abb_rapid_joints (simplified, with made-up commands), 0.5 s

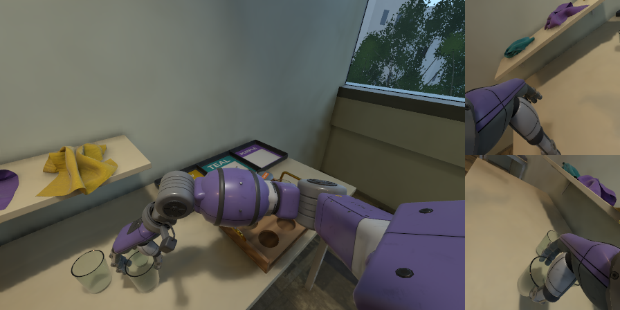R joints 78 44 -59 112 61 -64 7, 494 -75 882, 0 0 -100, 63 78 0, 55, tips 15 13 124, 24 82 126, 6 83 125, -10 41 58. L joints 15 55 46 120 67 -94 3, 384 455 1003, 0 0 -100, -100 1 0, 96, tips 15 12 123, 21 -106 124, 4 -106 125, -13 -107 122. Torso joints 415. Base. Head -41 29. Camera 160 -60 1322, 65 -58 -49, -66 -75 0
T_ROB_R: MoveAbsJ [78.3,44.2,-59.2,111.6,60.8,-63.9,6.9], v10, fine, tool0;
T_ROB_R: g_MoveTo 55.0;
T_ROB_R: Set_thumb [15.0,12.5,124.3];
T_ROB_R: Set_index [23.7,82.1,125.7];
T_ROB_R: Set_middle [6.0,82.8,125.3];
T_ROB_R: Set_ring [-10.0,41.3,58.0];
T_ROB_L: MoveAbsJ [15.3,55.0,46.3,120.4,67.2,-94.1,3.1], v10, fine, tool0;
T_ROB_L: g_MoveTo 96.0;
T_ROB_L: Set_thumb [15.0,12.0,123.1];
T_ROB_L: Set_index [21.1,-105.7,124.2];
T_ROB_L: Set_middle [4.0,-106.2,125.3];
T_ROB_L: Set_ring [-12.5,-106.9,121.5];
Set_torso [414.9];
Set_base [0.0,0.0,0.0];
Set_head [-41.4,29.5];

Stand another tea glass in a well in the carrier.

T_ROB_R: MoveAbsJ [87.1,44.1,-54.4,114.7,68.8,-73.9,9.7], v200, fine, tool0;
T_ROB_R: g_MoveTo 40.2;
T_ROB_R: Set_thumb [15.2,23.3,123.3];
T_ROB_R: Set_index [22.9,75.8,125.4];
T_ROB_R: Set_middle [6.1,76.5,124.4];
T_ROB_R: Set_ring [-10.0,42.3,56.0];
Set_base [0.0,0.2,0.0];
